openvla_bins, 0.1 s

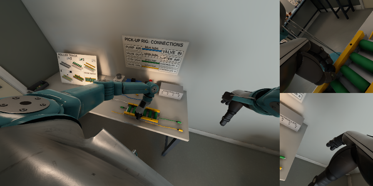R 336 73 371, 0 68 73, 57 -60 56, 96, tips 15 -12 123, 21 106 124, 4 106 125. L 2 157 670, -1 68 73, 55 -61 57, 21, tips 15 -27 125, 24 -62 125, 6 -65 125. Base. Head 35 47. Camera 668, 0 -68 -73

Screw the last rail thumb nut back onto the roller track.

128 128 128 128 128 128 255 128 128 128 128 128 128 128 128 128 128 128 128 128 121 123 60 128 129 128 128 128 128 128 127 128 128 128 128 128 128
